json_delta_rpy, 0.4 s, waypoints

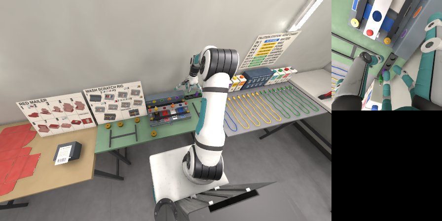R 629 -192 179, -1 4 -100, 90 -44 -2, 33, tips 0 -24 147, 112 -36 130, 14 20 146, -15 20 147, -112 -37 129. Base. Head -14 54. Camera 14 168 837, 56 -14 -81, -25 -97 0

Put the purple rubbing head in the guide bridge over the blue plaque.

{"arm": {"position": {"x": 46.3, "y": -108.3, "z": -8.9}, "rotation": {"roll": -2.1, "pitch": -0.1, "yaw": 13.9}, "thumb": {"thumb_x": 0.0, "thumb_y": 0.2, "thumb_z": -0.1}, "index": {"index_x": 0.2, "index_y": 0.0, "index_z": -0.1}, "middle": {"middle_x": 0.2, "middle_y": 0.2, "middle_z": 0.1}, "ring": {"ring_x": 0.1, "ring_y": -0.3, "ring_z": -0.1}, "little": {"little_x": -0.8, "little_y": -0.3, "little_z": 0.5}}, "base": {"forward": -0.2, "left": 0.0, "turn_left": 0.0}}
